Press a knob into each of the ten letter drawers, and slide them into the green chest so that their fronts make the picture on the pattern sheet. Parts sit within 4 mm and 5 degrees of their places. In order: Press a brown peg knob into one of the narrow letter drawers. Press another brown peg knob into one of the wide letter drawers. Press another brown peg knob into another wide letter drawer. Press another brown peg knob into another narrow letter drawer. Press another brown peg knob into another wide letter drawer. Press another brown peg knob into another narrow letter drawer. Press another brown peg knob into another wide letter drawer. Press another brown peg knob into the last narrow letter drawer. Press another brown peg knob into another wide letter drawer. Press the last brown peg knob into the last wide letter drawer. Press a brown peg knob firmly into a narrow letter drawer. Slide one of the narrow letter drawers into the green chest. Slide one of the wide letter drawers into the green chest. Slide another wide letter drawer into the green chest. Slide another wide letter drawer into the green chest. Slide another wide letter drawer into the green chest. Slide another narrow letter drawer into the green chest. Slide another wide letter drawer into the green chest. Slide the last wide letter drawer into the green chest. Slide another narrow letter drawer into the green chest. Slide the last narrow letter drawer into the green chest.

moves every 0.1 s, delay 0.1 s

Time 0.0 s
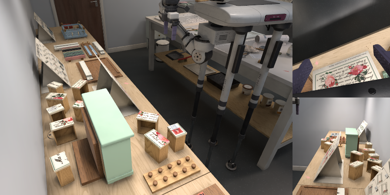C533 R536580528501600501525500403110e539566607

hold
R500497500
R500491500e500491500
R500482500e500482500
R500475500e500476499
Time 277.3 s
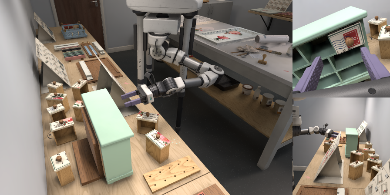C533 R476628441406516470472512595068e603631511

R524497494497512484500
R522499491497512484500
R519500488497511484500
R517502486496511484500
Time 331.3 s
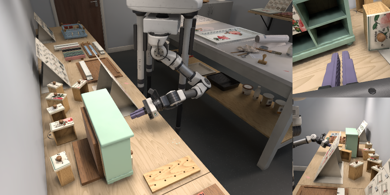C533 R483657449407530478477500597010e594659529

R494502507500511503500
R494502507500511504509
R495502507500511504500
R495503507500511503508
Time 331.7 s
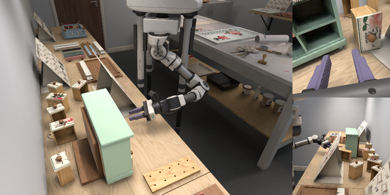C533 R480658451404526493493499600041e590662525

R494503508499511503500
R491503509500511503509
R488503511500511503500
R485504512500511503508
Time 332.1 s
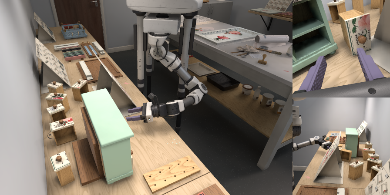C533 R478659454403522506506500600055e587665521

R483504513500510503500
R482503513501510503505
R484502512501508502500
R485501510500507502503
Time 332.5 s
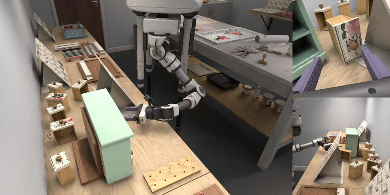C533 R471661460404517523523500597071e582667516

R488501509500505501500
R491502508500504501500
R495502505500503501500
R497501502
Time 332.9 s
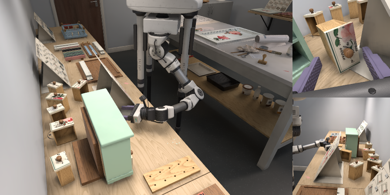C533 R466661464406515530531500595074e580668513

R498500501
hold
hold
hold
